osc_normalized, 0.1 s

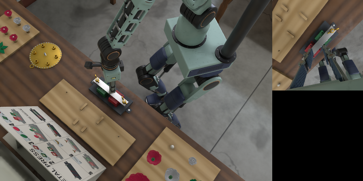R 404 93 863, 0 0 -100, -1 -100 0, 35. Base. Camera 517 616 1909, -18 -40 -90, -96 29 6

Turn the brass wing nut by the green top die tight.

[-0.023, 0.035, 0.000, -0.001, 0.000, 0.218, 0.50, 0.000, 0.000, 0.000]
